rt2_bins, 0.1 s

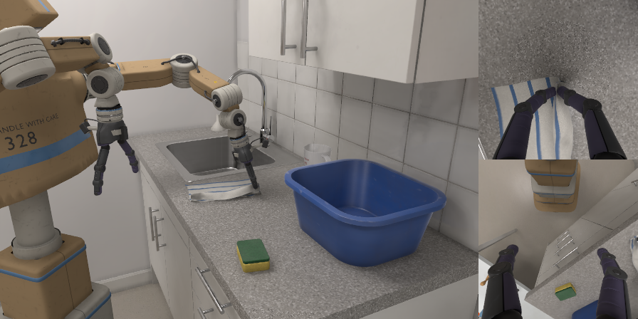R 281 38 197, 0 0 -100, 0 100 0, 126, tips 0 -74 146, 0 74 147. L 498 452 44, 26 14 -96, 48 -87 0, 0, tips 0 6 147, 0 -9 147. Camera 892 -703 567, -34 88 -34, 93 36 -1

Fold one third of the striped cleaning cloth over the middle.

0 128 128 128 128 128 128 0 128 128 128 128 128 128 126 132 123 127 128 133 255 128 128 128 128 128 128
